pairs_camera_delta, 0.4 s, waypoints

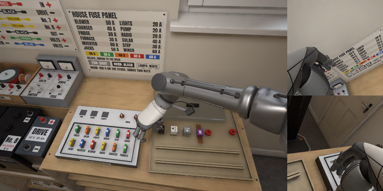R 23 149 661, 1 65 76, -87 39 -31, 43, tips 14 21 134, 26 80 136, 6 81 136, -11 44 71. L -243 -268 359, 3 65 76, -2 76 -65, 104, tips 9 10 133, 25 -112 135, 7 -113 135, -11 -113 131. Base. Camera 711, -3 -65 -76

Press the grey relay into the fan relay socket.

R: position x=+65 y=-13 z=+14 rotation rx=-1.1 ry=-16.5 rz=-20.3 grip=+1 thumb thumb_x=+0 thumb_y=+0 thumb_z=+0 index index_x=+0 index_y=+0 index_z=+0 middle middle_x=+0 middle_y=+0 middle_z=+0 ring ring_x=+0 ring_y=+0 ring_z=+0 | L: position x=+0 y=+0 z=+0 | base forward=+0 left=+0 turn_left=+0.0
